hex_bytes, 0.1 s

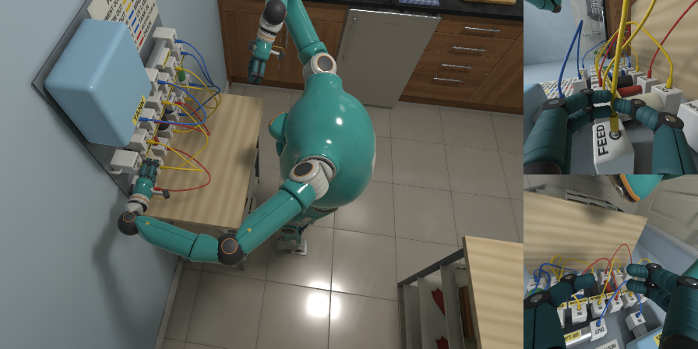R -40 857 852, -34 87 -35, 15 -32 -94, 39, tips 0 -29 130, 12 27 131, -12 28 131. L -362 959 570, 8 21 97, -18 97 -19, 0, tips 0 11 130, 12 -6 131, -12 -6 131. Base. Camera 2109, 0 88 48, 100 0 0

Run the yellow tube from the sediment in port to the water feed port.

800800800800800800AFC8008008008008008008008008007E88047FB800800800FF9800800800800800800800800800800800800
